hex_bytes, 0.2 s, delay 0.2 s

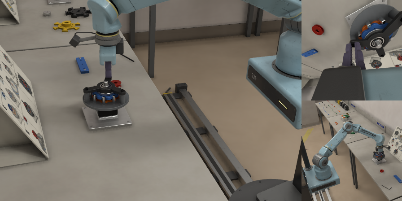R -104 628 1264, 1 100 0, 7 0 -100, 7. Base. Camera 743, 1 49 87, 100 -2 0

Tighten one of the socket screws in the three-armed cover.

7FB8008007FA8027F7D22800800800
